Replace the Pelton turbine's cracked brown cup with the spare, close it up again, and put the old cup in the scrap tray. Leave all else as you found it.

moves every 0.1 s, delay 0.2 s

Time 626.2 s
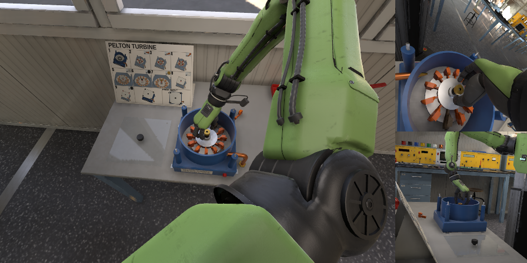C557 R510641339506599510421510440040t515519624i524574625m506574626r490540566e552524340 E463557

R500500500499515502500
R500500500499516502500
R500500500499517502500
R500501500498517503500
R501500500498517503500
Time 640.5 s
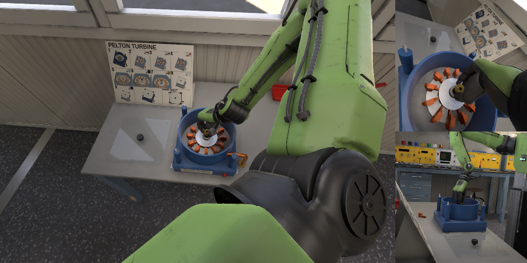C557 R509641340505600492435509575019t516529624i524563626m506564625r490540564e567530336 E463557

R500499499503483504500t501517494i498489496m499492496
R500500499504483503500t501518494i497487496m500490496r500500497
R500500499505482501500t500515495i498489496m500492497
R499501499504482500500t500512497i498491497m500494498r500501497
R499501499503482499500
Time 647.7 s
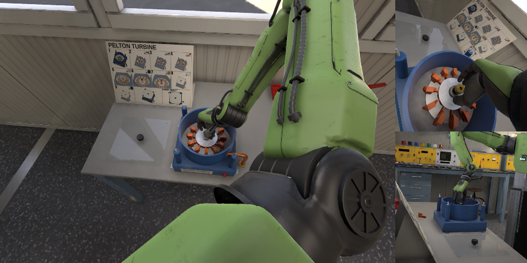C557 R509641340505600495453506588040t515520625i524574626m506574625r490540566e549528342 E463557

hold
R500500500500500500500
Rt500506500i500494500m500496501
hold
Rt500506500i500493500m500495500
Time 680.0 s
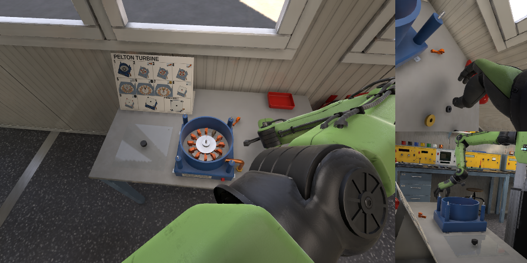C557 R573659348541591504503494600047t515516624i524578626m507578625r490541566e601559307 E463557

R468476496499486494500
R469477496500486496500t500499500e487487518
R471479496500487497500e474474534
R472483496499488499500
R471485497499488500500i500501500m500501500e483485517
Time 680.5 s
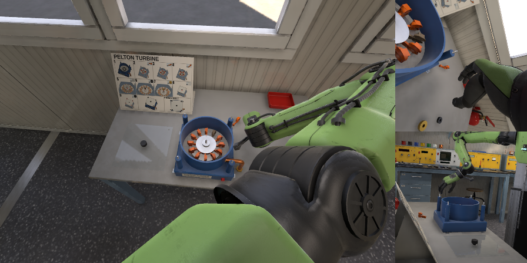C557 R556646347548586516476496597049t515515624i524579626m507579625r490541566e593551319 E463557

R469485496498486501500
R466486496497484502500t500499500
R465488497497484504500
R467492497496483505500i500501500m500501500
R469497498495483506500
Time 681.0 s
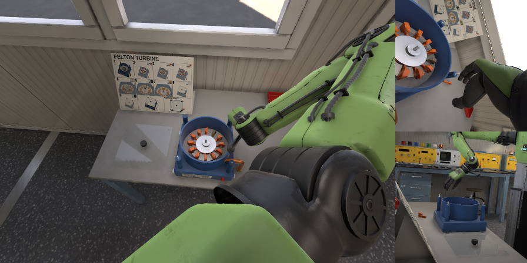C557 R540638345542588524452499588051t515514624i524579626m507580625r490541566e588545324 E463557

R472500498495484506500t500499500
R472502499494484506500
R473503499493485506500i500501500
R475504499493485506500
R478505498492485506500t500499500m500501500
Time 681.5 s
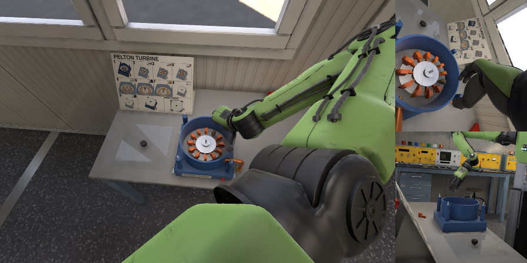C557 R524637344525593526428500570053t515513624i524580626m507581625r490541566e587543325 E463557

R482506497492485506500
R484506497491485505500i500501500
R486506497491485505500
R489505497491486505500t500499500m500501500
R492504497491487504500
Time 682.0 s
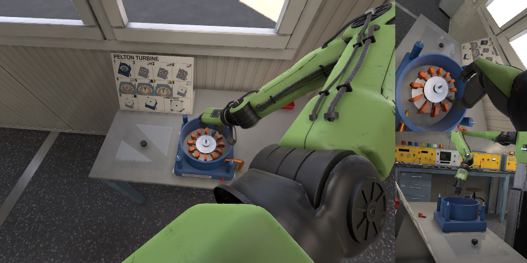C557 R513640342510598516412501547054t515512624i524581625m507581625r490541566e582539328 E463557

R495503497491488504500i500501500
R497502497492490503500
R498501498494493502500t500499500m500501500
R499500498496495501500
R500500499498497501500
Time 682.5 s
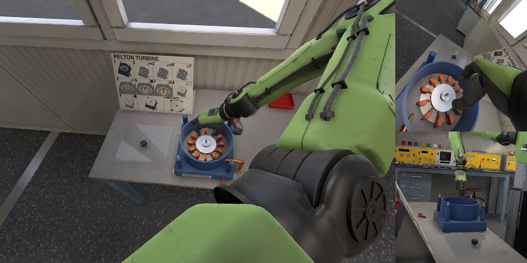C557 R509642340501600502404501527056t515512624i524582625m507582625r490541566e579536330 E463557

hold
hold
hold
R500501500
R500507500e499506501
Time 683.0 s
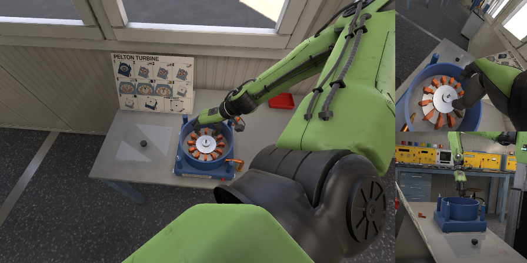C557 R509642340500600500403500524057t515511624i524583625m507583625r490541566e579536330 E463557

R500516500e499515501
R499524500e499521501
R499528500e500524500
R499529500e500524500
R498527500e500523500
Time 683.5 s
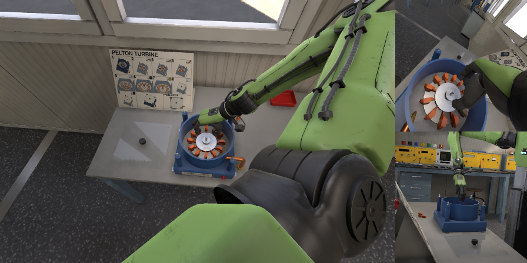C557 R510643340500600500403500524057t515511624i524583625m507583625r490541566e579536330 E463557

R497525500e500522500
R497523501e499521501
R497517501e498517501
hold
hold
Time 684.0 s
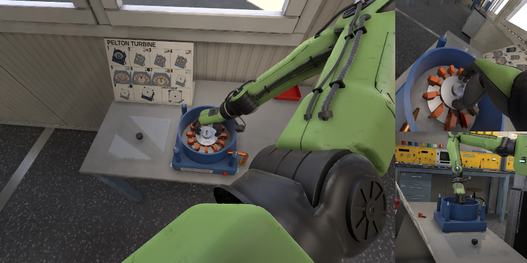C557 R510642340500600500403500524057t515511624i524583625m507583625r490541566e579536330 E463557

hold
hold
hold
R501501499
Rt500505500i500496500m500496500
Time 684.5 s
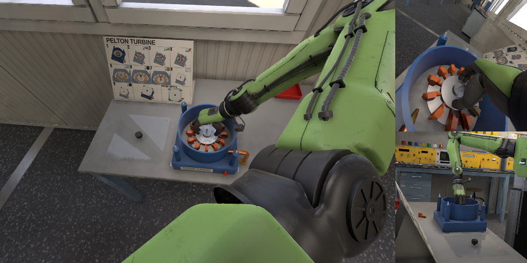C557 R509642340500600500403500524057t515511624i524583625m507583625r490541566e579536330 E463557

Ri500495500m500495500
Rt500505500i500495500m500495500
Rt500504500i500495500m500495500
R500500500t500504500i500495500m500495500
Rt500504500i500495500m500495500
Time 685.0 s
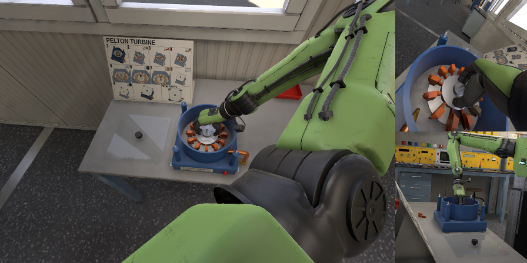C557 R509642339500600500403500524046t515516624i524577626m507577625r490541566e579536330 E463557

Rt500504500i500494500m500495500
Rt500504500i500494500m500495500
Rt500504500i500494500m500495500
Rt500504500i500494500m500495500
Rt500504500i500499500m500498500
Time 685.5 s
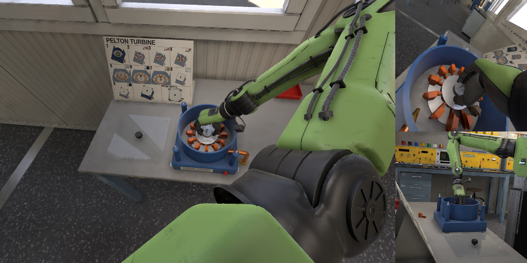C557 R510642340500600500403500524032t515522624i524568626m507569625r490541566e579536330 E463557

Rt500504500m499500500
Rt500503499i499496499m500497499
Rt501510498i499491498m500493498r500500499
Rt501518495i498487497m500489496r500500497
Rt502520494i498487496m499488496
Rt502521494i498487496r500500497
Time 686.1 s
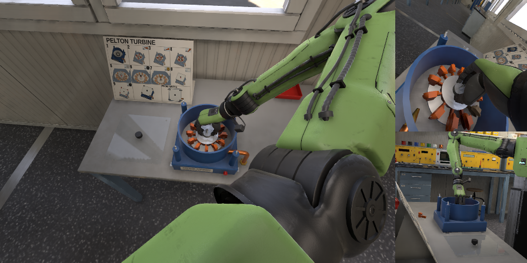C557 R510642339500600500403500524026t515526624i524566626m507567625r490541564e580536330 E463557

Rr500500497
R500495500e499494501
R500488500r500501497e499487501
R501484500e499484501
R501487500e500487500
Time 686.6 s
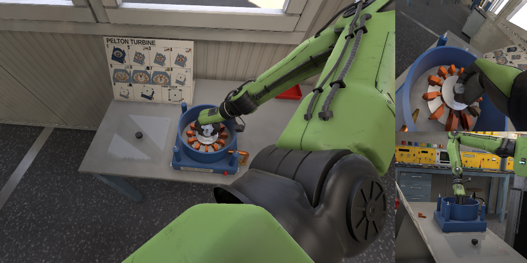C557 R509642339500600500403500524025t515526624i524565626m506567625r490541560e579536330 E463557

Rt501520494r500501497
hold
hold
hold
hold
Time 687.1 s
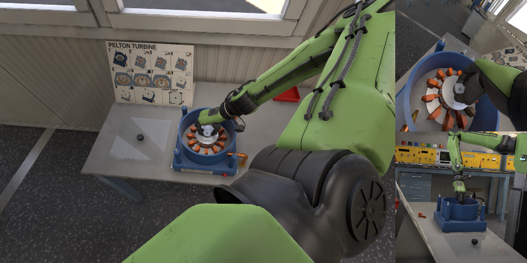C557 R510642339500600500403500524025t515526624i524565626m506567625r489543556e579536330 E463557

R500497500e499496501
R500490500e499489501
R501481500e499482501
R501474500e499476501
R501471500e498475501
R501472499e498475501
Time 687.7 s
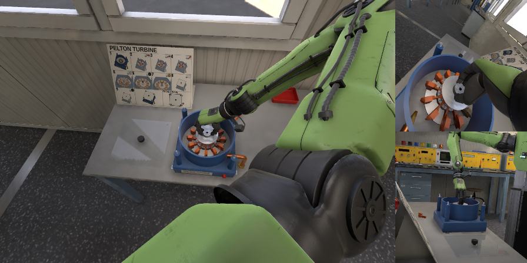C557 R509642340500600500403500524025t515526624i524565626m506567625r489543556e579536330 E463557

R502474499e499477500
R502480499e501479500
R502489499
hold
R500500500
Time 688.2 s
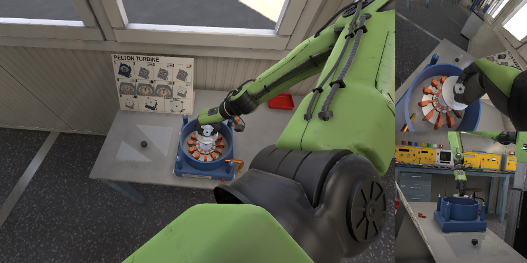C557 R510642340500600500403500524025t515526624i524565626m506567625r489543556e579537330 E463557

hold
hold
R499499501
R500499503501499500500
R500499506501498499500
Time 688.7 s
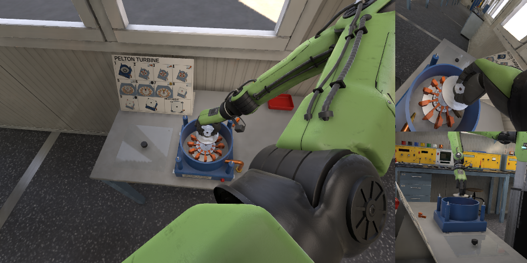C557 R510642340500600500403500524025t515526624i524565626m506567625r489543556e579536330 E463557

R500498509501497499500
R500497512501497499500
R500497514501497499500
R501497516501496499500
R502496517501496499500
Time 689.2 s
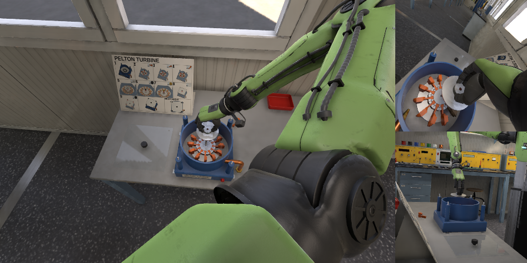C557 R510641345502600502402501519025t515526624i524565626m506567625r489543556e577534332 E463557

R503495518
R504495519501498500500
R505495520
R506495521501499500500
R507495522
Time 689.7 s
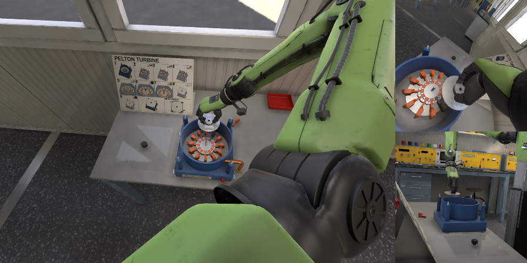C557 R512639355502600503401502514025t515526624i524565626m506567625r489543556e574531333 E463557

R508494522502500501500
R509494522
R512493523501501501500
R514493523501503502500
R515494522501504502500
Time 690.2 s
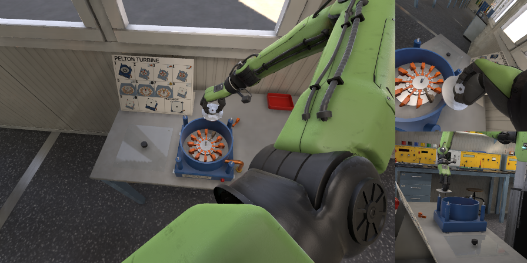C557 R516637365501600505401501514025t515526624i524565626m506567625r489543556e574531332 E463557

R518495521501504502500
R520496521500504503500
R524498519500506503500
R527500517500507503500
R529502514500507503500
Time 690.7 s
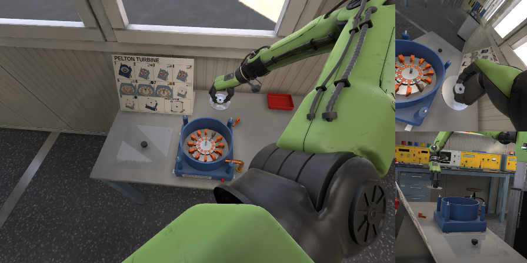C557 R527634378496600506403495523025t515526624i524565625m506567625r489543556e580535329 E463557

R530505511500507503500
R532508509500508503500
R533510506500509503500
R532512503499509503500
R530514499499508502500
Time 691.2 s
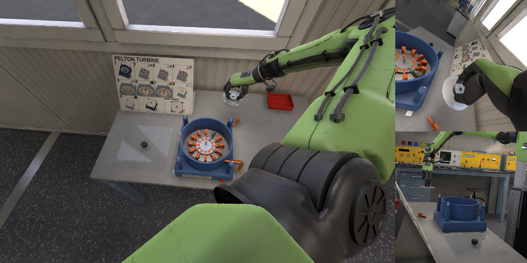C557 R543637383491599507407489536025t515526624i524565625m506567625r489543556e588543324 E463557

R528517495499508501500
R527519493499508501500
R525520491498508501500
R523521489498508500500
R521522486498508499500
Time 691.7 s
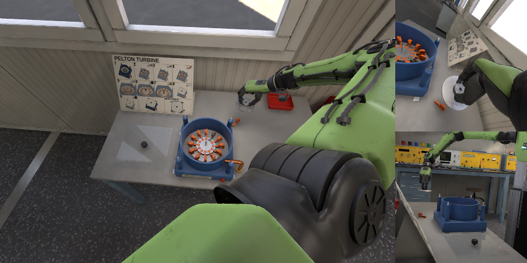C557 R558646381489599506414487550025t514526624i524565625m506567625r489543556e595552317 E463557

R519523483499508499500
R518524481499507498500
R516524479498506498500
R514523479498506497500
R513523479498506497500
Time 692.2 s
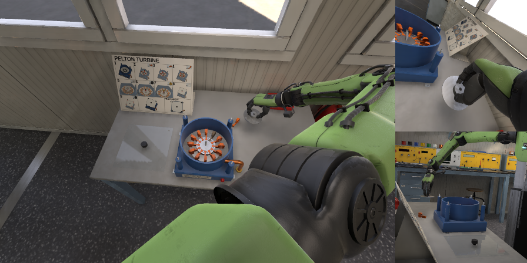C557 R568659372491600504421491561025t514526624i524565625m506567625r489543556e599559310 E463557

R511521479498505496500
R508518479498504496500
R506515482498503496500
R504512485498502497500
R502508489499501498500
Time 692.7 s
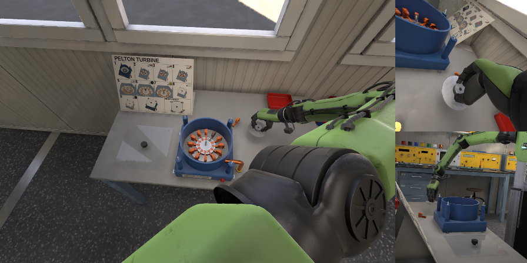C557 R574669361498600501427498568025t514526624i524565625m506567625r489543556e602564304 E463557

R501505492499501498500
R500502496
hold
hold
hold
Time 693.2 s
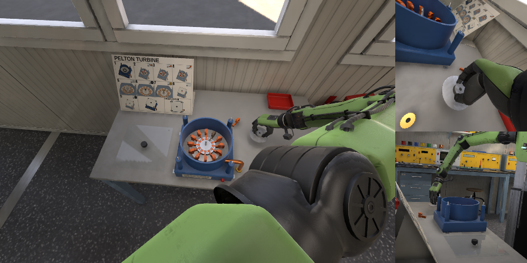C557 R575672358501600499428501569025t514526624i524565625m506567625r489543556e603564303 E463557

R500500500
R500504499e500506499
R500512500e500514499
R500521500e501522498
R500526501e501526497
R499527501e501527496
R499525501e501525498
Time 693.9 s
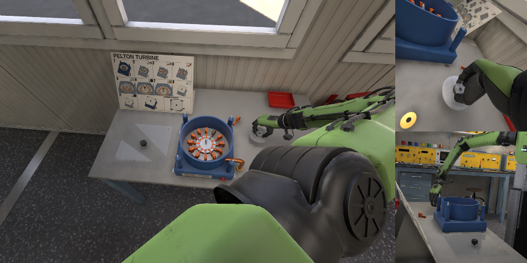C557 R575672357500600500428501569025t514526624i524565625m506567625r489543556e603566302 E463557

R499519501e499520503
R500510501
hold
hold
hold
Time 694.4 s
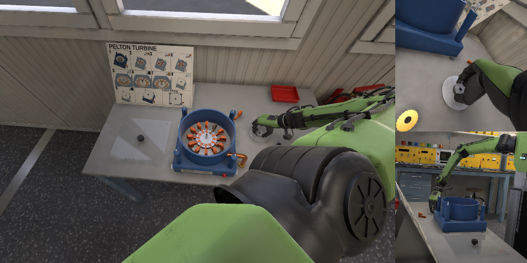C557 R575672357500600499428501569025t514526624i524565625m506567625r489543556e603564302 E463557

hold
Rt501518495i498490497m500490496
Rt500507498i499496499m500496498
Rt500499500i500501500m500501500
Rt500498500i500502500m500502500
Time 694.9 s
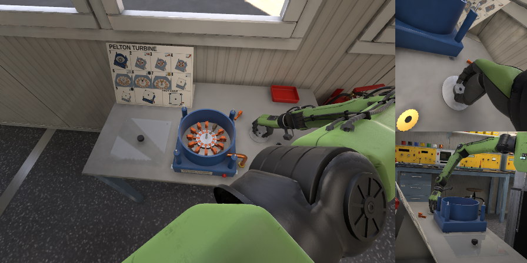C557 R575672357501600500428501569025t514526624i524565625m506567625r489543556e603564302 E463557

Rt500498500i500503500m500503500
Rt500497500i500504500m500504500
Rt501490500i500511500m500509500r500499504
Rt501488500i500515500m500513500r500499505
Rm500510500r500499505
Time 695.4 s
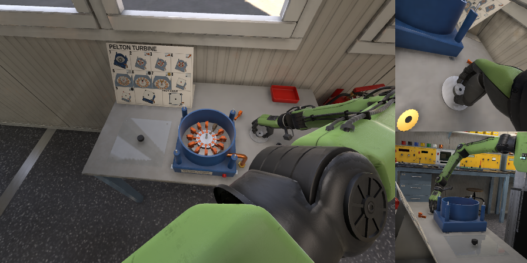C557 R575672357501600500428501569038t514520624i524572626m506573625r490542557e603564302 E463557

Ri500506500r500499505
Rr500499505
hold
hold
hold
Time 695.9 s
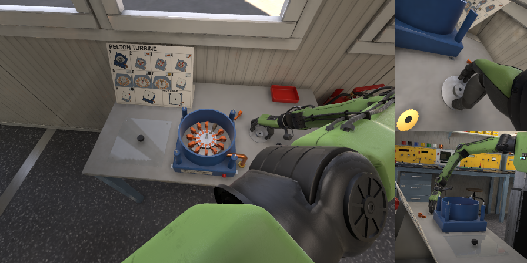C557 R575672357501600500428501569058t515510624i524583626m506583625r490540565e603564302 E463557

R500499500
R500493500e500494500
R500484500e500485499
R499476500e500478500
R499473499e499475502
R500474499e500476501
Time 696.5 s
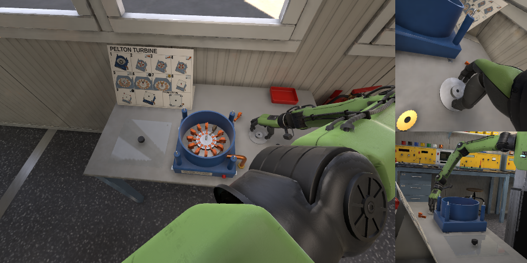C557 R575672358500600499428501569058t515510624i524583626m506583625r490540566e603564303 E463557

R500479499e501480497
R500487499
hold
hold
hold
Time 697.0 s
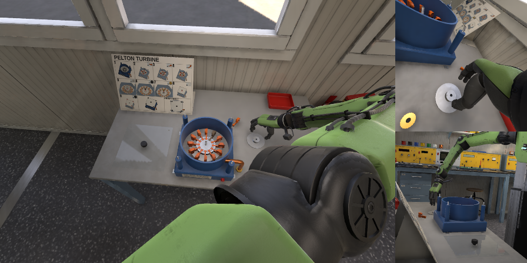C557 R575672357501600499428501569058t515510624i524583626m506583625r490540566e603564303 E463557

hold
hold
R497498501
R494497503501499499500t500502500m500499500
R491495506t500501500i500499500
R488493508501499499500i499500500
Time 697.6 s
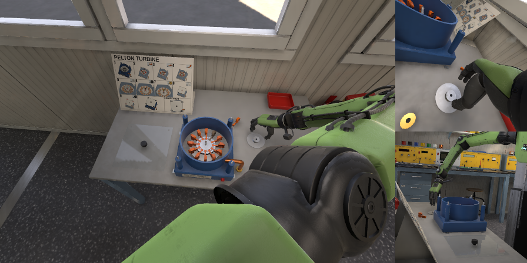C557 R574672358501600499428501569058t515510624i524583626m506583625r490540566e603563303 E463557

R484491511502498498500t500506500i499497500m500497500
R481489513503498498500t500502500i500497500m500498500
R480487515503498498500t500506500m500497500
R481487515503498499500t500500501i500498500m500499500
R481487513503498499500t500499500
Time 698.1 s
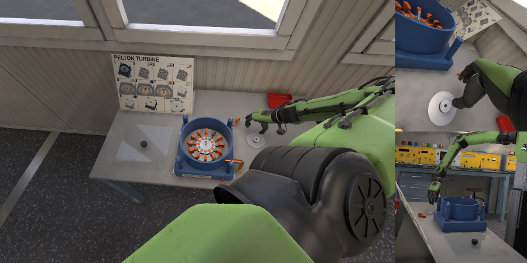C557 R568668363503600502426501567051t515515624i523581626m506580625r490540566e601560307 E463557

R483488512504498499500t500499500m500499500
R483488512504499499500i500499500
R483487512503499499500
R483487510503499499500t500506499i500497499m500497499
R483487510503499499500t500502500i500498500m500498500
